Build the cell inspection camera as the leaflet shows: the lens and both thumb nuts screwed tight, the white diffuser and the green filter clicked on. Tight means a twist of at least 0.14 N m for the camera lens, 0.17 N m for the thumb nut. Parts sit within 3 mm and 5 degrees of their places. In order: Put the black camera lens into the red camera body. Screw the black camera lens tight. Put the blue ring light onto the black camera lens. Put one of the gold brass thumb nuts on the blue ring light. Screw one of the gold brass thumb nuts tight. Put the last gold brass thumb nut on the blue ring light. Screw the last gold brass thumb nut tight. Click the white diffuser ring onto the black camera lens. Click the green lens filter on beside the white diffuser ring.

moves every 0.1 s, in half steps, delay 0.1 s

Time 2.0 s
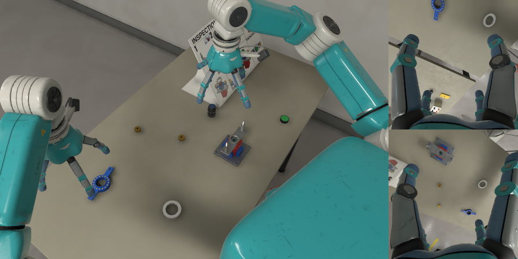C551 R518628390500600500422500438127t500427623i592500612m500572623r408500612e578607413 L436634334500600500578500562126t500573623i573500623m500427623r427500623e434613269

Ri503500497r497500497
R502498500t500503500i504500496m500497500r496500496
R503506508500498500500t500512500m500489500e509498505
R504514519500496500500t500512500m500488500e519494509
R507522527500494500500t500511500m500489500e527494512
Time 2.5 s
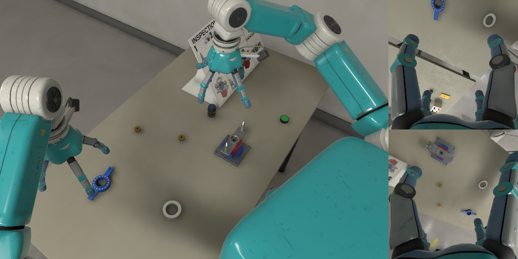C551 R518630392500600500422500437113t500437624i592500612m500563624r408500612e580607414 L436634334500600500578500562126t500573623i573500623m500427623r427500623e435613269

R508528533500492500500t500507499m500490499e528498514
R507534539500492500500t500505500m500489500e532496516
R508540545500490500500t500505500m500489500e534494515
R508544549500490500500t500506500m500488500e532500514
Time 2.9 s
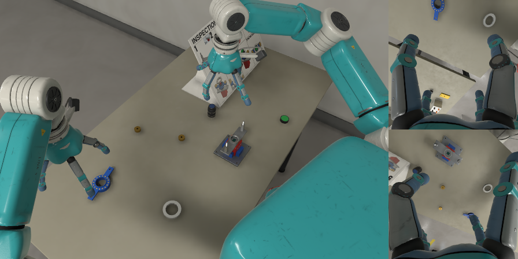C551 R520638401500600500427500432093t500445623i592500612m500551623r408500612e587606417 L436634334500600500578500562126t500573623i573500623m500427623r427500623e434613269

R507546551500490500500t500507500m500489500
R509544556502488500500t500508500m500490500
R511546558502488500500t500508500m500495500
R509546556500488502500t500508500m500496500
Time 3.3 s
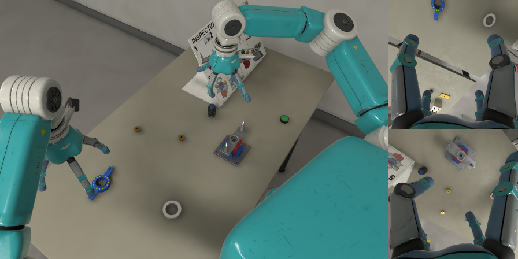C551 R521649413500600500433500426073t500454623i592500612m500540623r408500612e591611421 L436634334500600500578500562126t500573623i573500623m500427623r427500623e434613269

R507546553500490502500t500507500
R507542553500490500500
R506540549500490500500t500502500m500497500
R506538543502490500500t500506499i503500498m500489498r497500498e509518507
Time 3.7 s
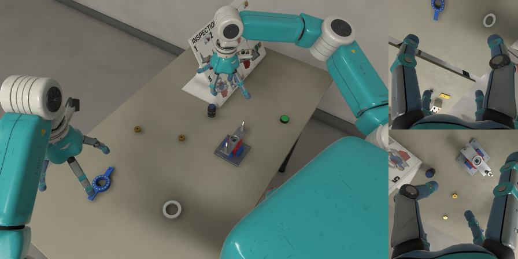C551 R523659425500600499439499421065t500460623i592500612m500538623r408500612e594618424 L436634334500600500578500562126t500573623i573500623m500427623r427500623e434613269

R507534539502492500500t500502500i503500497m500500499r497500497
R506528533500494500500i503500497m500502500r497500497
R505522527500496500500i503500498r497500498
R502512516
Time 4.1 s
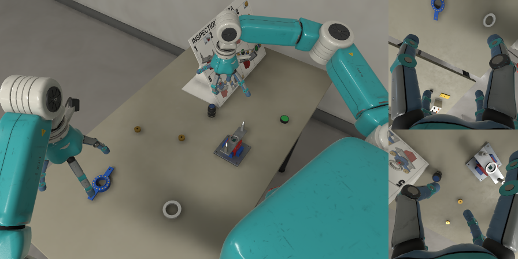C551 R524666432500600500443500418061t500463623i595500609m500537623r405500609e595621425 L436634334500600500578500562126t500573623i573500623m500427623r427500623e435613269

R501502504502498500500
hold
R502496498500500500500i501500499r499500499
hold
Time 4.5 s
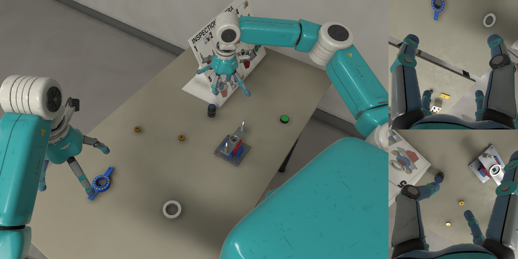C551 R524667433500600500444500417062t500463623i595500610m500537623r405500610e595621425 L436634334500600500578500562126t500573623i573500623m500427623r427500623e435613269

R500498500t500504500m500497500
R495506505t500504499i501500499m500494499r499500499
R492518515t500515496i499500500m500479494r501500500
R487532522t500503499i501500499m500497499r499500499
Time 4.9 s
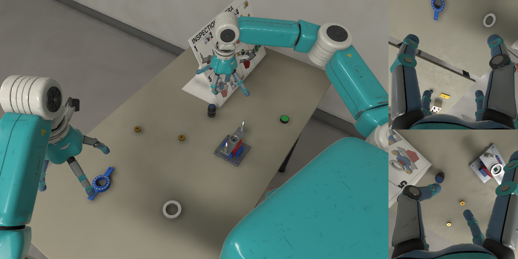C551 R523669435500600500443500418049t500468622i594500610m500531622r406500610e594623425 L436634334500600500578500562126t500573623i573500623m500427623r427500623e435613269

R482542528t500512497i500500499m500485496r500500499
R484550532t500495502i502500498m500508503r498500498
R486556532t500495502i503500497r497500497
R488560527i502500498r498500498
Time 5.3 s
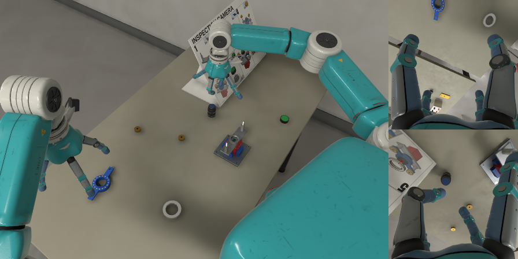C551 R519680442500600500443500418044t500471622i592500612m500528622r408500612e589629425 L436634334500600500578500562126t500573623i573500623m500427623r427500623e435613269

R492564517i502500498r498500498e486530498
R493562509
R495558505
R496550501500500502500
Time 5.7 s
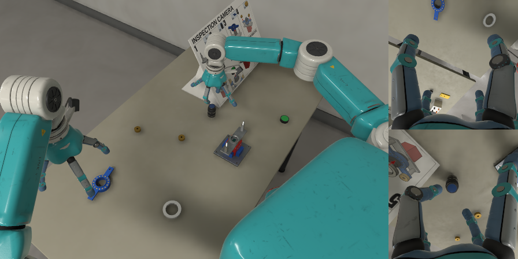C551 R517695445500600500443500418052t500468623i590500614m500532623r410500614e586636424 L436634334500600500578500562126t500573623i573500623m500427623r427500623e435613269

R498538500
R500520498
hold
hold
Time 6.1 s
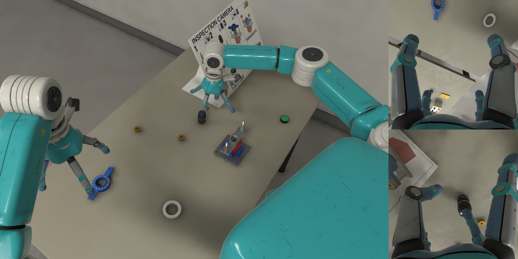C551 R517700445499600500443499418052t500468623i590500614m500532623r410500614e586640424 L436634334500600500578500562126t500573623i573500623m500427623r427500623e435613269

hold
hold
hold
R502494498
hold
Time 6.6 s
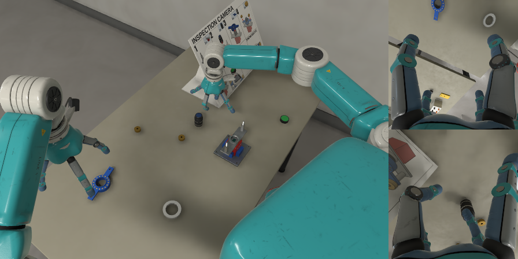C551 R517700445500600500443499418052t500468623i590500614m500532623r410500614e586640424 L436634334500600500578500562126t500573623i573500623m500427623r427500623e435613269

hold
hold
R491496489
R483494480
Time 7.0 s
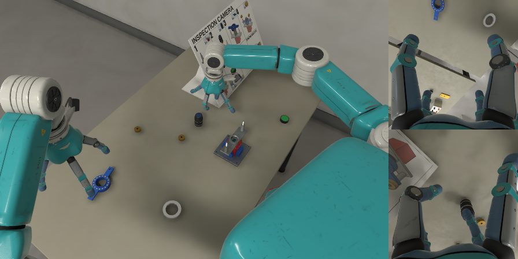C551 R516700444499600500443499418052t500468623i590500614m500532623r410500614e586639424 L436634334500600500578500562126t500573623i573500623m500427623r427500623e435613269

R474494470
R468494468
R464494467
R466496469
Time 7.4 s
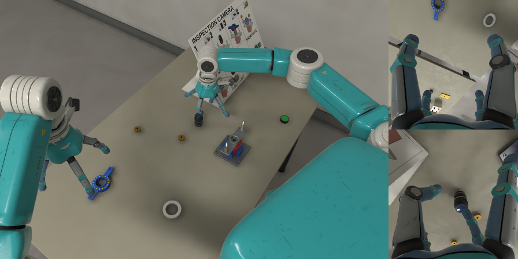C551 R509699438500600500443499418052t500468623i590500614m500532623r410500614e580640421 L436634334500600500578500562126t500573623i573500623m500427623r427500623e435613269

R473504474500500498500
R481510479
R490508487
hold
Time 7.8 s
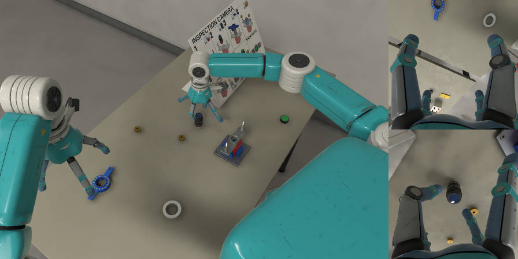C551 R505701434501600500443500418052t500468623i590500614m500532623r410500614e575641418 L436634334500600500578500562126t500573623i573500623m500427623r427500623e435613269

hold
hold
R500506498
R500516498502500502500e500502500
R500522498
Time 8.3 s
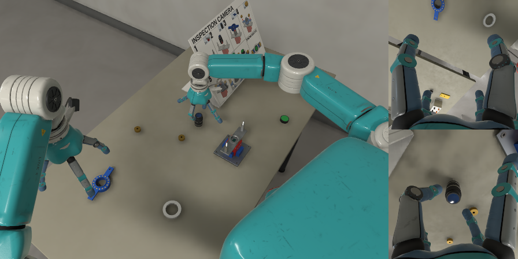C551 R505702434500600500443500418052t500468623i590500614m500532623r410500614e575642418 L436634334500600500578500562126t500573623i573500623m500427623r427500623e435613269

R500522498
R500524498
R500520498
hold
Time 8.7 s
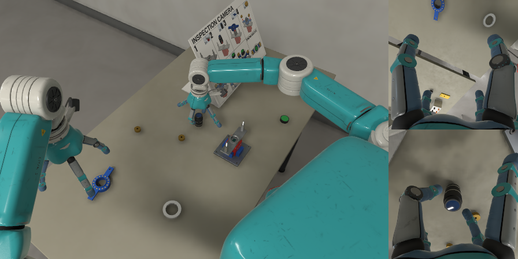C551 R504708434500600500443500418052t500468623i590500614m500532623r410500614e575644418 L436634334500600500578500562126t500573623i573500623m500427623r427500623e434613269

R500500498
hold
hold
Rt500504500i506500495m500496500r494500495
Rt500505500m500495500
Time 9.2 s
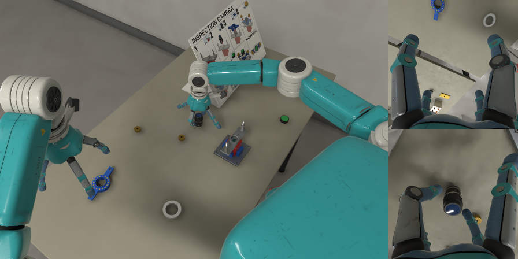C551 R504709433500600500443500418052t500468623i590500614m500532623r410500614e575644418 L436634334500600500578500562126t500573623i573500623m500427623r427500623e435613269

Rt500505500m500495500
Rt500505500m500495500
Rt500505500m500495500
Rt500505500m500495500
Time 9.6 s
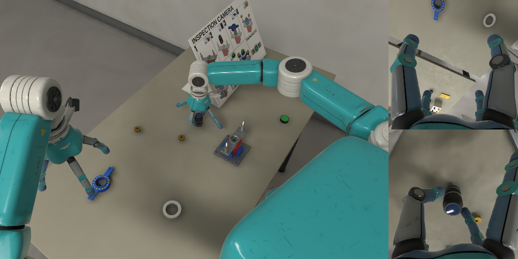C551 R504709433500600500443500418040t500474623i596500609m500527623r404500609e575644418 L436634334500600500578500562126t500573623i573500623m500427623r427500623e435613269

Rt500505500m500495500
Rt500505500m500495500
Rt500505500m500495500
Rt500501500m500499500
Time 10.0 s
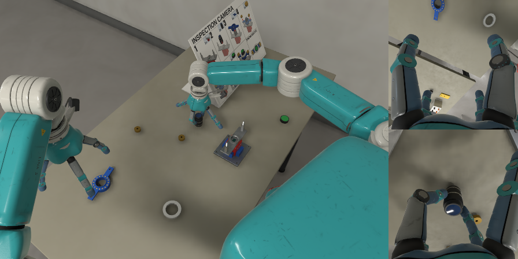C551 R504709433500600500443500418030t500479624i596500609m500522624r404500609e575644418 L436634334500600500578500562126t500573623i573500623m500427623r427500623e435613269

Rt500506497m500491496
Rt500511494i497500503m500484492r503500503
Rt500515492i494500505m500479489r506500505
Ri493500505m500480490r507500505
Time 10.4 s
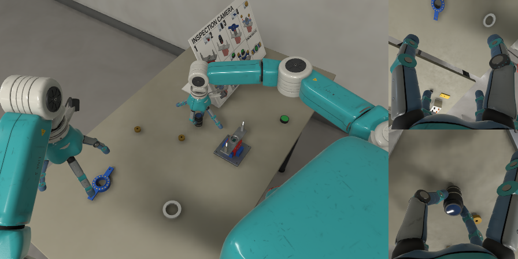C551 R504709433500600500443500418027t500480623i595500610m500521623r405500610e575644418 L436634334500600500578500562126t500573623i573500623m500427623r427500623e435613269

Rt500513494i494500504r506500504
Ri495500504r505500504
Ri494500504r506500504
hold
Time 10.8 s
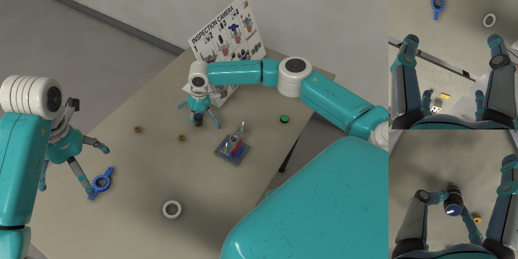C551 R504709433500600500443500418027t500481623i588500615m500520623r412500615e575644418 L436634334500600500578500562126t500573623i573500623m500427623r427500623e435613269

R502486498500498500500
R502476498500494500500i495500503r505500503
R500468500500492500500
R502466500500492500500i495500502r505500502
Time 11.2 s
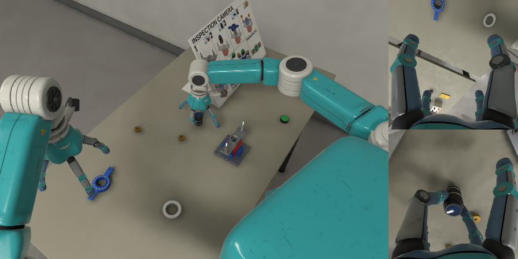C551 R504706433500600500446500416027t500481623i582500619m500520623r418500619e575643418 L436634334500600500578500562126t500573623i573500623m500427623r427500623e435613269

R502462500500490500500
R502458498500488500500
R503454496500488500500i497500501r503500501
R503450494500488500500
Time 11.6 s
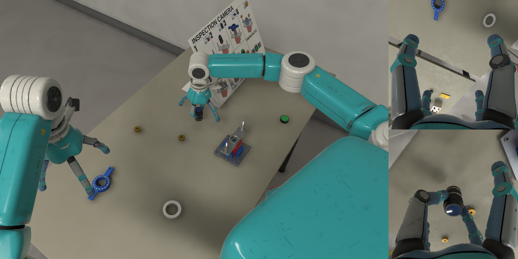C551 R504698433500600500452500412027t500481623i577500621m500520623r423500621e576638418 L436634334500600500578500562126t500573623i573500623m500427623r427500623e435613269

R505448493500486500500
R509448489500486500500
R516452484500486500500
R521454477500486500500e526470514
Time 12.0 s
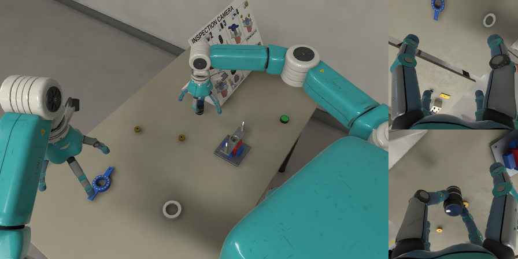C551 R506688432500600500462500408027t500481623i575500622m500520623r425500622e578633420 L436634334500600500578500562126t500573623i573500623m500427623r427500623e435613269

R530462472500484500500
R537470466500484500500
R539480461500484500500
R540484459500484500500
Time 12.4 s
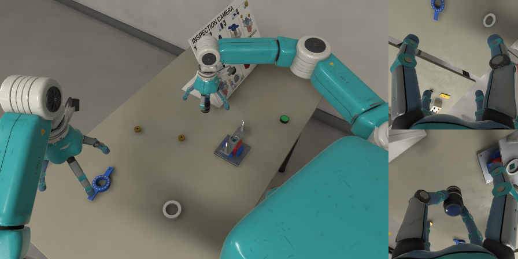C551 R512681425499600500473500404027t500481623i575500622m500520623r425500622e586629423 L436634334500600500578500562126t500573623i573500623m500427623r427500623e434612269

R540486459500484500500
R542488459500484498500e533488510
R541492461498484498500
R539496463498484500500
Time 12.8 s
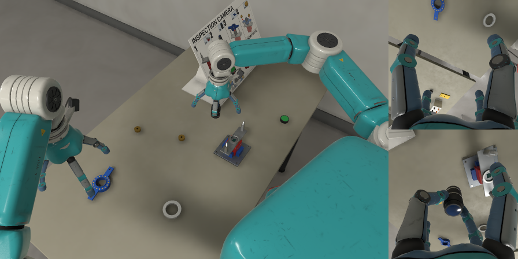C551 R521679417500600501485501401027t500481623i575500622m500520623r425500622e594627426 L436634334500600500578500562126t500573623i573500623m500427623r427500623e434613269

R537498463500486500500
R537500463500486500500
R537504465500486500500
R534508468498488500500
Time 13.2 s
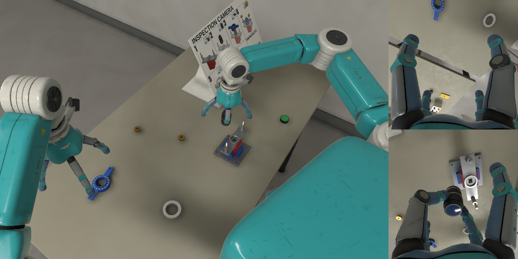C551 R529680409500600500496500400027t500481623i575500622m500520623r425500622e600627427 L436634334500600500578500562126t500573623i573500623m500427623r427500623e434613269

R530512472
R523518475e514502504
R516524484
R509526493
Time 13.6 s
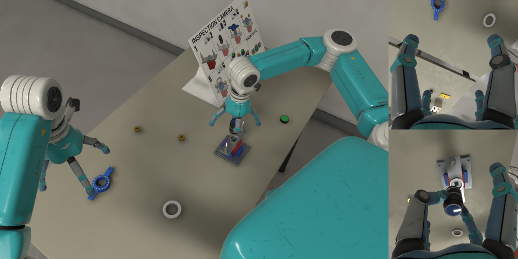C551 R534684403499600500500500400027t500481623i575500622m500520623r425500622e603628428 L436634334500600500578500562126t500573623i573500623m500427623r427500623e434612269

R504528499
R500520498
R500508498
R502500498
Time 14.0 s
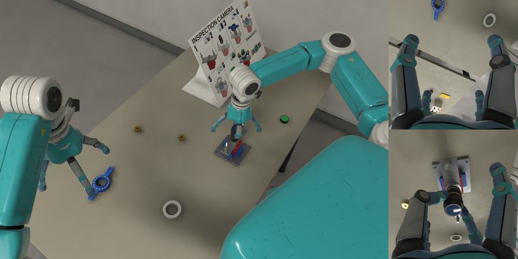C551 R535690403500600500499500400027t500481623i575500622m500520623r425500622e603631429 L436634334500600500578500562126t500573623i573500623m500427623r427500623e434612269

hold
hold
R500498498
R500500498
R500502498
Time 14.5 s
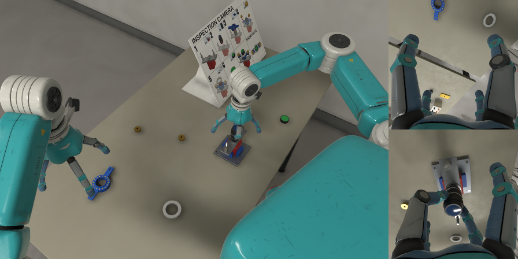C551 R535690403500600500499500400027t500481623i575500622m500520623r425500622e603632429 L436634334500600500578500562126t500573623i573500623m500427623r427500623e434612269

R500502498
hold
hold
hold
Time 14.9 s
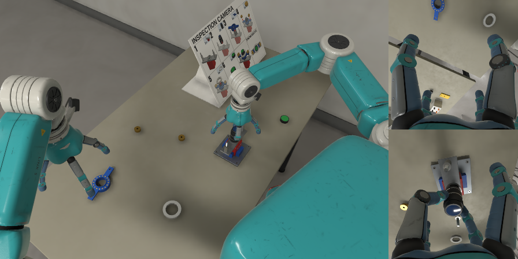C551 R535691403500600500499500400027t500481623i575500622m500520623r425500622e602632429 L436634334500600500578500562126t500573623i573500623m500427623r427500623e434612269

hold
R500498498
hold
R501500496
R500500498
R500500498
R500496498
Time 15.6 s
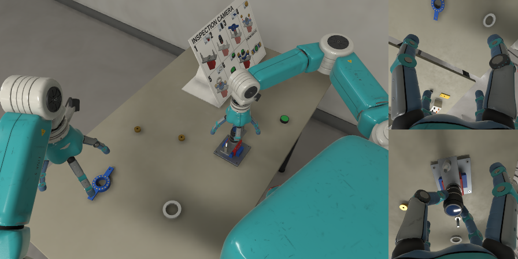C551 R535692403500600500499500400027t500481623i575500622m500520623r425500622e602632429 L436634334500600500578500562126t500573623i573500623m500427623r427500623e434612269

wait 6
R500498500
R502498500
hold
R502500498
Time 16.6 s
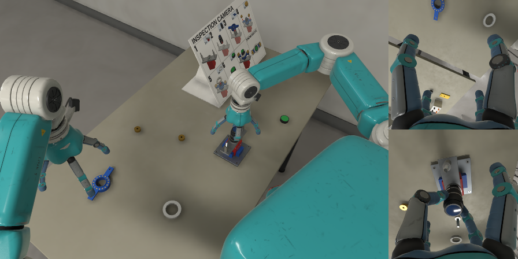C551 R535692403500600500499500400026t500481623i575500622m500520623r425500622e602632429 L436634334500600500578500562126t500573623i573500623m500427623r427500623e434612269

hold
R500498498
hold
hold
hold
hold
hold
hold
Rt500512494m500483492
Rt500511495m500484493
Rm500485493
Rt500510496
Rm500486494
hold
hold
hold
Rt500510496
Rm500487494
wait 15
R502500498500502500500
R502500498500512500500
R500500498500524500500
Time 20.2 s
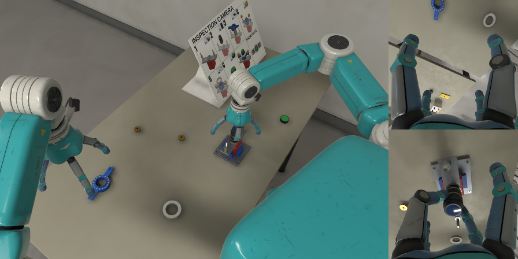C551 R535692403500600500498500400027t500480623i575500622m500520623r425500622e602632429 L436634334500600500578500562126t500573623i573500623m500427623r427500623e434612269

R500500498500532500500
R500500498500532500500
R502500498500532500500
R502500498500532500500
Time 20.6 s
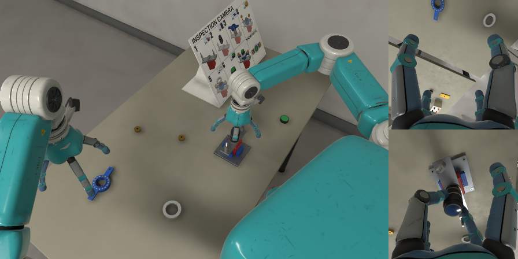C551 R535692403499600500476500403027t500480623i575500622m500520622r425500622e602633429 L436634334500600500578500562126t500573623i573500623m500427623r427500623e434612269

R500500500500532500500
R500500500500532498500
R500500498500532500500
R500500498500532500500
